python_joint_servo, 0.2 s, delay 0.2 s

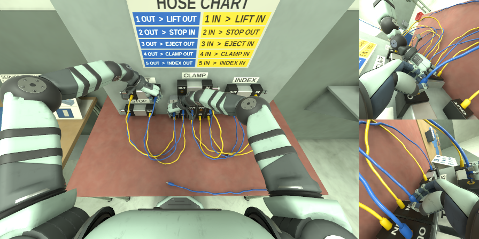R joints 92 5 52 57 15 -23 -112, 612 36 927, 30 0 -95, -1 100 0, 8, tips 12 28 104, 21 49 105, 6 48 106, -8 37 46. L joints 113 26 45 70 18 -46 -115, 604 129 1055, 19 -1 -98, 6 100 0, 8, tips 12 -27 104, 21 -47 106, 4 -48 105, -8 -37 47. Torso joints 823. Base. Head 0 54. Camera 130 1 1546, 58 0 -81, 0 -100 0
right.servo_j([1.609, 0.086, 0.913, 0.999, 0.254, -0.405, -1.951])
right.gripper.move(0.008)
right.move_thumb(0.012, 0.028, 0.104)
right.move_index(0.021, 0.049, 0.105)
right.move_middle(0.006, 0.048, 0.106)
right.move_ring(-0.008, 0.037, 0.046)
left.servo_j([1.971, 0.451, 0.789, 1.215, 0.317, -0.801, -2.002])
left.gripper.move(0.008)
left.move_thumb(0.012, -0.027, 0.104)
left.move_index(0.021, -0.047, 0.106)
left.move_middle(0.004, -0.048, 0.105)
left.move_ring(-0.008, -0.037, 0.047)
torso.move(0.823)
base.move(0.000, 0.000, 0.000)
head.move(0.002, 0.947)

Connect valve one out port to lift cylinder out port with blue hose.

right.servo_j([1.596, 0.068, 0.908, 0.956, 0.251, -0.426, -1.952])
right.gripper.move(0.000)
right.move_thumb(0.014, 0.049, 0.095)
right.move_index(0.019, 0.040, 0.102)
right.move_middle(0.005, 0.036, 0.100)
right.move_ring(-0.008, 0.037, 0.047)
left.servo_j([1.967, 0.457, 0.800, 1.224, 0.325, -0.761, -1.964])
left.gripper.move(0.000)
left.move_thumb(0.013, -0.042, 0.099)
left.move_index(0.019, -0.040, 0.103)
left.move_middle(0.004, -0.041, 0.102)
